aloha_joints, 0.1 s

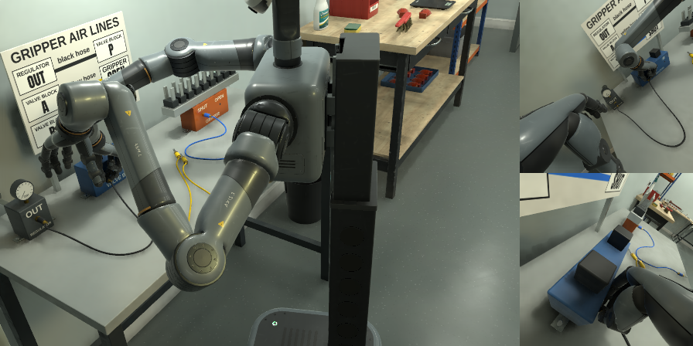R joints 90 21 -93 50 -90 96 -21, 608 -30 909, 17 15 -97, -35 -92 -21, 8, tips 15 34 123, 25 59 124, 6 59 124, -14 43 57. L joints 14 62 21 136 80 -99 18, 458 299 1137, 0 0 -100, -91 42 0, 96, tips 17 13 122, 29 -106 123, 6 -107 125, -18 -107 121. Torso joints 654. Base. Camera -123 1115 1687, 19 -83 -53, -98 -19 -6
[0.250, 1.083, 0.363, 2.367, 1.393, -1.731, 0.317, 1.00, 0.017, 0.013, 0.122, 0.029, -0.106, 0.123, 0.006, -0.107, 0.125, -0.018, -0.107, 0.121, 1.575, 0.373, -1.632, 0.877, -1.576, 1.679, -0.373, 0.08, 0.015, 0.034, 0.123, 0.025, 0.059, 0.124, 0.006, 0.059, 0.124, -0.014, 0.043, 0.057, 0.654, 0.000, 0.000, 0.000]

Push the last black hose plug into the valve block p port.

[0.249, 1.082, 0.368, 2.369, 1.396, -1.734, 0.317, 1.00, 0.017, 0.013, 0.122, 0.029, -0.106, 0.123, 0.006, -0.107, 0.125, -0.018, -0.107, 0.121, 1.574, 0.373, -1.632, 0.884, -1.575, 1.681, -0.373, 0.00, 0.021, 0.066, 0.109, 0.024, 0.044, 0.118, 0.006, 0.044, 0.116, -0.013, 0.043, 0.057, 0.654, 0.000, 0.000, 0.000]
